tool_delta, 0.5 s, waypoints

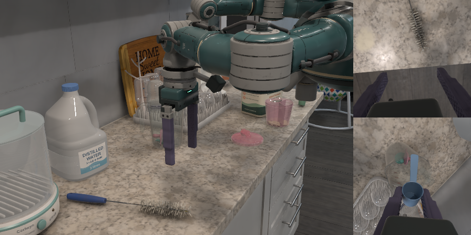R -8 275 1138, -35 90 26, -94 -35 -7, 29. L 1 327 706, 0 100 0, 51 0 86, 80. Camera 520, -1 34 94, 100 3 0

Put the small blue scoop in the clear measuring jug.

R476501507499494494494 L500500500
